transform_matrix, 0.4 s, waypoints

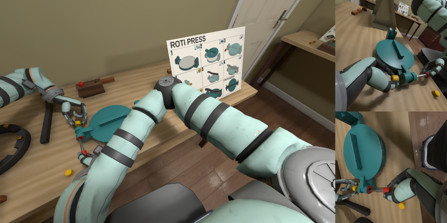R 362 135 37, 82 54 -18, 2 -35 -94, 5, tips 11 28 104, 14 52 105, 5 37 53. L 498 156 36, -88 5 -48, -14 93 34, 4, tips 12 -28 104, 13 -51 104, 5 -38 53. Base. Camera 158 -31 438, 54 -29 -79, -39 -92 7
right matrix: 0.573 0.018 0.819 0.362 -0.765 -0.346 0.543 0.135 0.294 -0.938 -0.185 0.037; gripper: 0.005; thumb: 0.011 0.028 0.104; index: 0.014 0.052 0.105; middle: 0.005 0.037 0.053
left matrix: -0.462 -0.138 -0.876 0.498 -0.365 0.930 0.047 0.156 0.808 0.342 -0.480 0.036; gripper: 0.004; thumb: 0.012 -0.028 0.104; index: 0.013 -0.051 0.104; middle: 0.005 -0.038 0.053
base: 0.000 0.000 0.000

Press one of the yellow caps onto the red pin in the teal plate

right matrix: 0.567 0.018 0.823 0.394 -0.770 -0.343 0.538 0.137 0.292 -0.939 -0.181 0.037; gripper: 0.000; thumb: 0.013 0.043 0.099; index: 0.015 0.037 0.100
left matrix: -0.467 -0.149 -0.872 0.497 -0.372 0.927 0.041 0.156 0.802 0.343 -0.489 0.036; gripper: 0.000; thumb: 0.014 -0.040 0.099; index: 0.015 -0.039 0.100
